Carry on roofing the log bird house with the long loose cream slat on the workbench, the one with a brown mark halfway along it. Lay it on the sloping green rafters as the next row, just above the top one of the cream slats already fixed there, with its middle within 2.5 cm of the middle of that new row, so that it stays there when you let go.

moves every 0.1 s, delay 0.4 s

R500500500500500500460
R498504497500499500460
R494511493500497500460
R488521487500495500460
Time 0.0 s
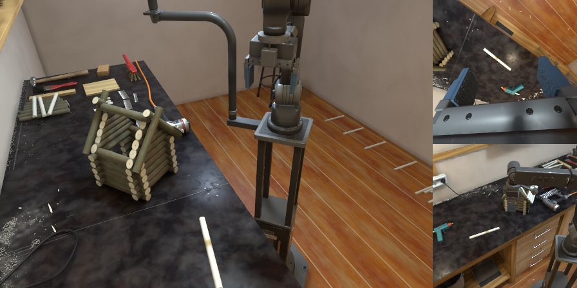C534 R527581429500600500593500463094

R481531480500493500500
R477538476500491500500
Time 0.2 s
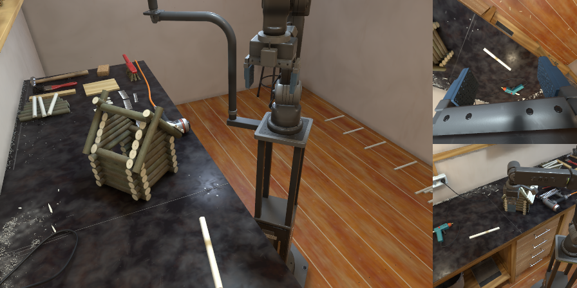C534 R527582428500600500593500464091

R477540475500490500500
R477540474500490500500
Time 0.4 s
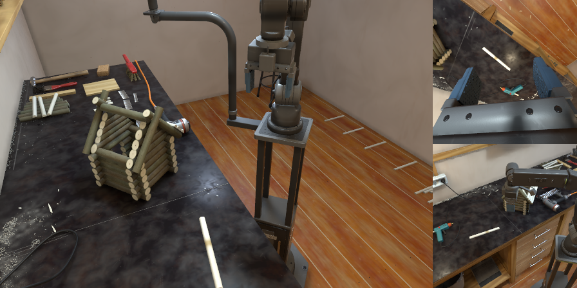C534 R525586426500600500594500467073

R477540473500491500500
R477541474499491500500
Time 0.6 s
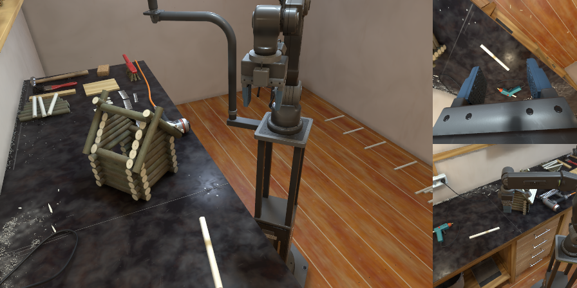C534 R520594420500600500596500474055

R477542475499490501500
R477542476500490501500
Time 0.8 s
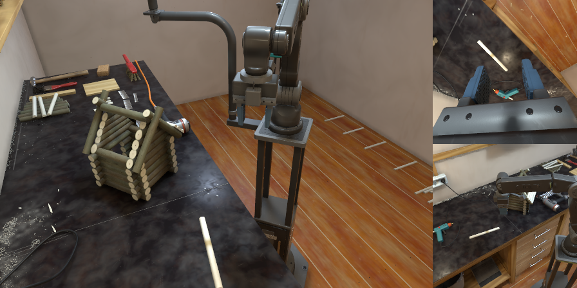C534 R516601416500600500598500479051

R478541475500490500500
R478542476500490500500
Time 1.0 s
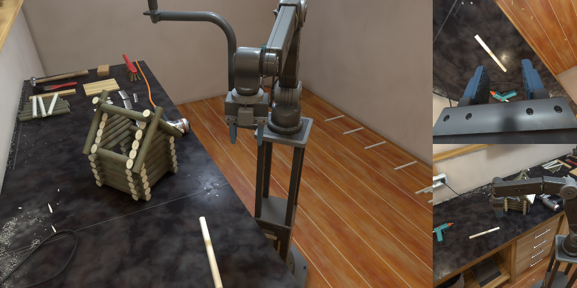C534 R510612409501600500599499488051

R479542477499490500500
R480543477499491500500
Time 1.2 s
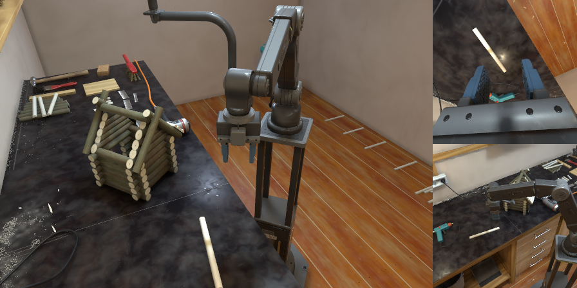C534 R505621404500600500600500495051

R481544478500491501500
R483545480500490501500
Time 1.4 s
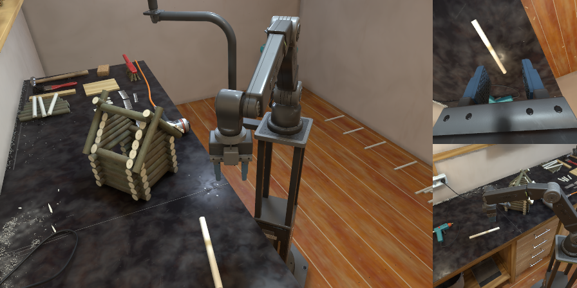C534 R500630398500600501600500503051

R486545482499491500500
R490538487499494500500
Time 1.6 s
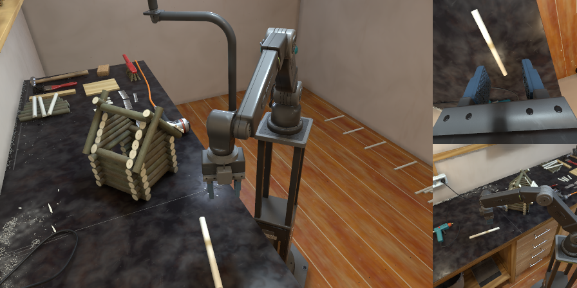C534 R497637395501600500600499509051

R494528493
R497516498
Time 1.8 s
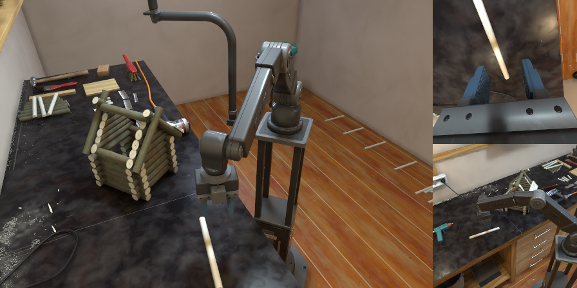C534 R492649389500600501598500517051

R499506499500500500500
hold
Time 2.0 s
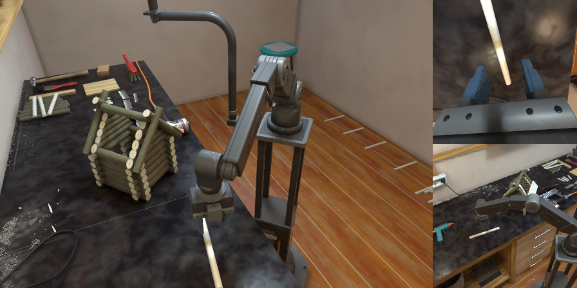C534 R490658386500600500597500522051

hold
R500501500
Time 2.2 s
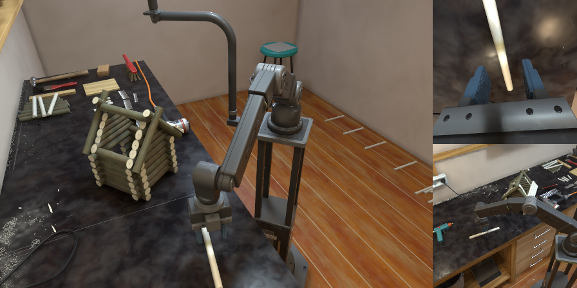C534 R489662385500600500597500523051

R499506500
R498513500
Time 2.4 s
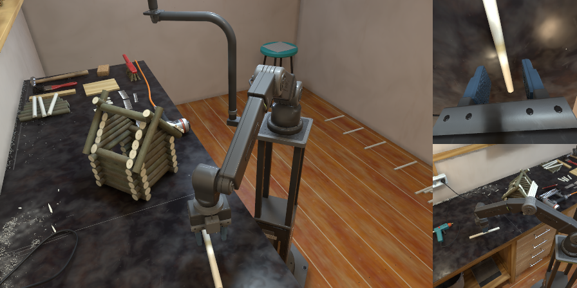C534 R489662385500600500597500523051

R497519500
R497523500
R498521500
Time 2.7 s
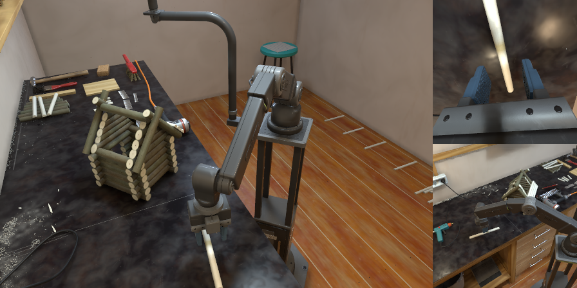C534 R489663385500600500597500523051

R499516500
R499510500
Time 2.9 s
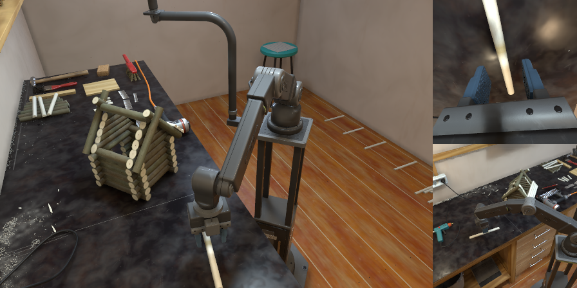C534 R488665385500600500597500523051

R500506500
hold
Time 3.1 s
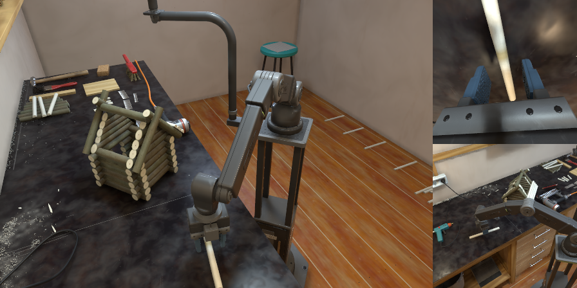C534 R488671385500600500597500523051

hold
hold
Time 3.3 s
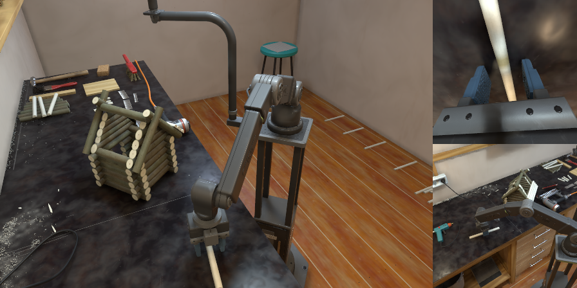C534 R487674385500600500597500523051

R500500500500500500460
R500500500500500500460
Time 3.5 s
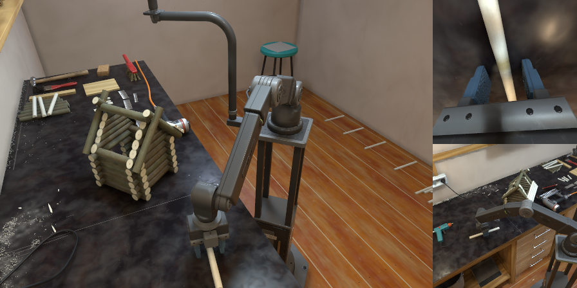C534 R487675385500600500597500523051

R500500500500500500460
hold
R500500500500500500460
R500500500500500500466
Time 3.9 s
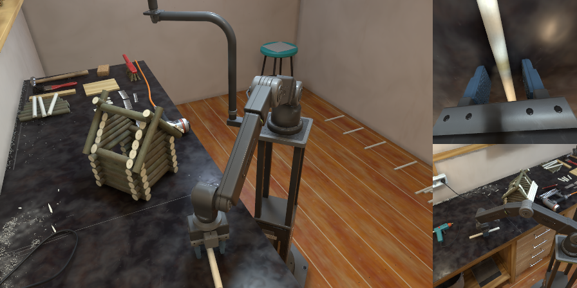C534 R488675385500600500597500523051

hold
hold
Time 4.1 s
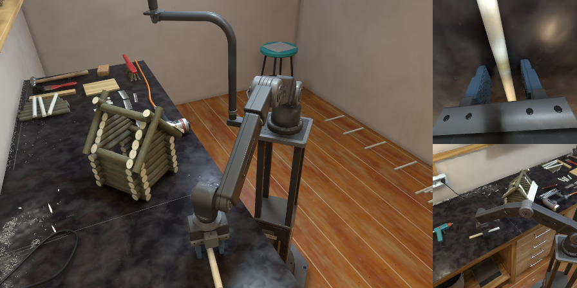C534 R488675385500600500597500523043

hold
hold
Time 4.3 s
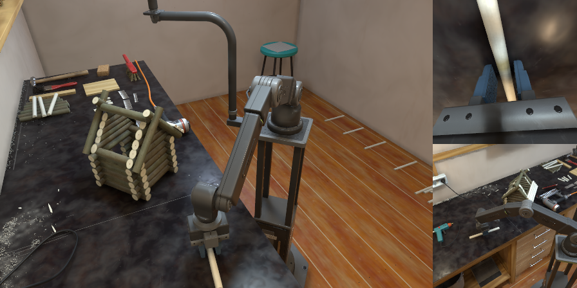C534 R488675385500600500597500523020

R500494500
R500484501
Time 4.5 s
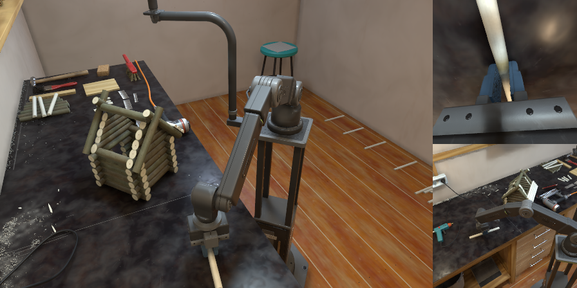C534 R488675385500600500597500523016

R500471506
R501459512
R502453518
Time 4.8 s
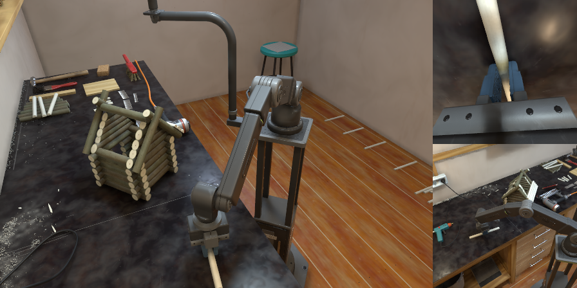C534 R488674385500600500597500523016

R503452524
R502454529500498501500
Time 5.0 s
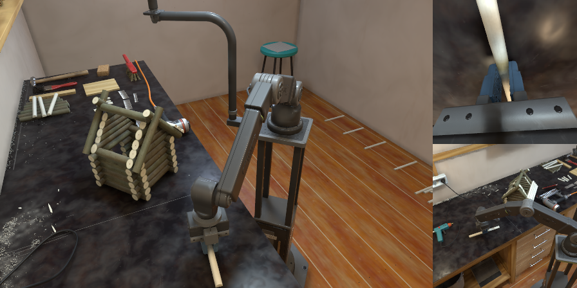C534 R488669386500600500597500523016

R501457533499496502500
R501460536498494503500
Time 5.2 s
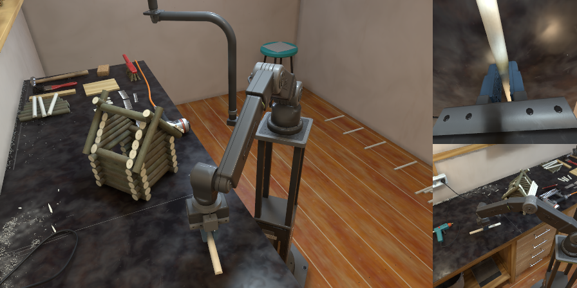C534 R488661389500600500597500523016

R500461538497491504500
R499463539497490505500
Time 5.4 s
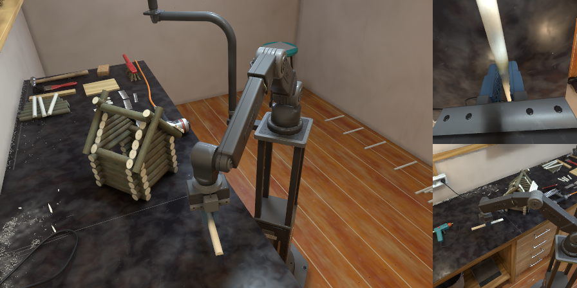C534 R488651394500600499597500523016

R497466541497490505500
R496467542497490505500
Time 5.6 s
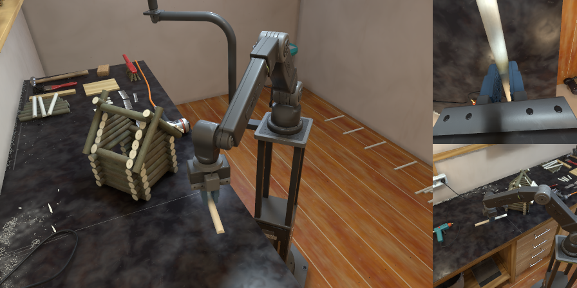C534 R489639404497600497596503528016

R494468544497490505500
R493470544497490505500
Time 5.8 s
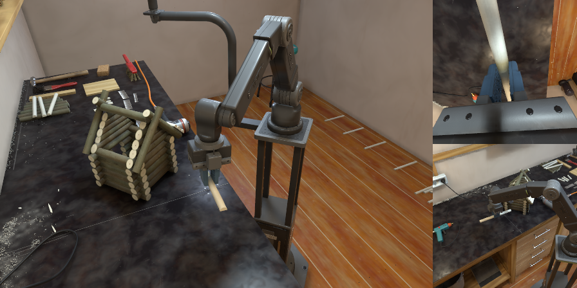C534 R489633410495600495594507533016

R491472545497490505500
R489474546497490505500
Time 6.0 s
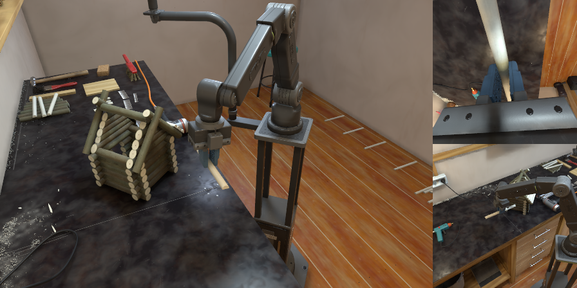C534 R488626419492599492591511540016

R487476547497490505500
R484478546497490505500
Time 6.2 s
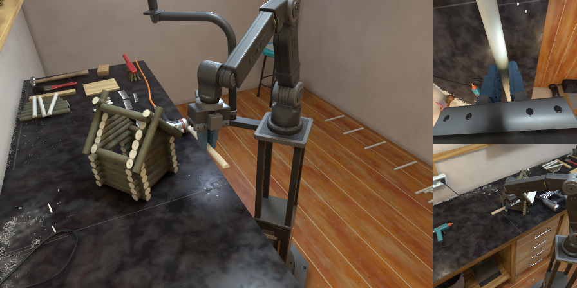C534 R486618431488598488586517548016

R479481546496490505500
R474484545496490505500
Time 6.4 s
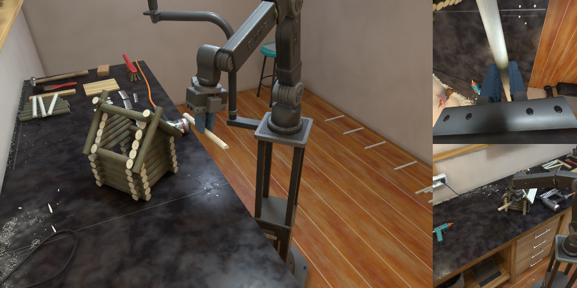C534 R484612441485598484582521554016

R471488544497490505500
R466494540497491505500
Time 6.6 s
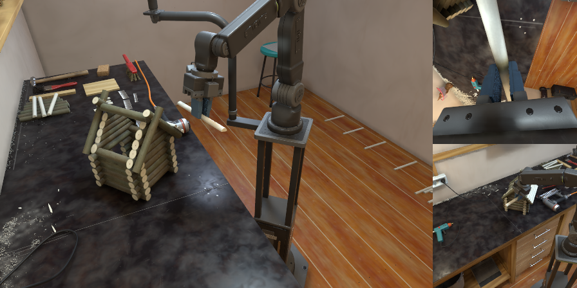C534 R481608449483597481578525558016

R460500536497491505500
R455506530497490505500
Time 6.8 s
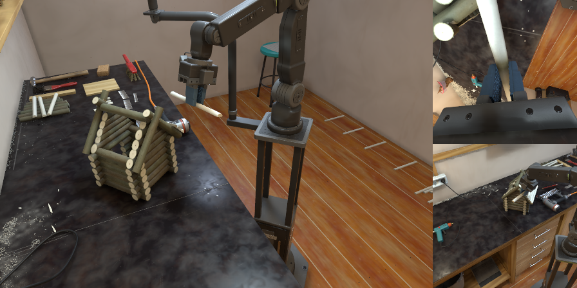C534 R475603461481595475571531564016

R453512524497490505500
R454519516496490505500
